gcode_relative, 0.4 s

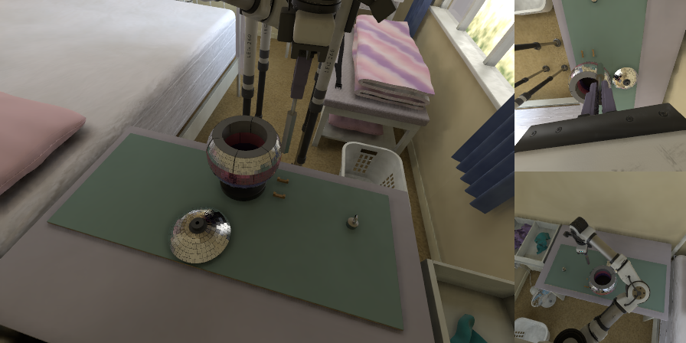R 686 83 387, 0 0 -100, 99 13 0, 7. Base. Camera 1069 97 604, -64 -12 -76, -26 96 7

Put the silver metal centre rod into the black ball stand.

G91 G1 X-19.8 Y-36.8 Z0.7 A0.1 B0.3 C16.3 S0.0
